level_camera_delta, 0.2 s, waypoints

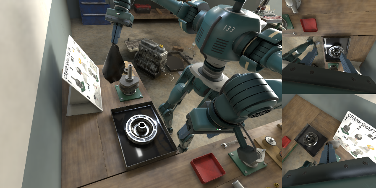R -86 314 643, -18 85 -50, -94 0 35, 2. L 199 366 224, -2 98 21, -100 0 -8, 76. Base. Camera 699, 7 70 71, 99 -11 0

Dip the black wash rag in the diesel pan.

R500500500500500500498 L500500500
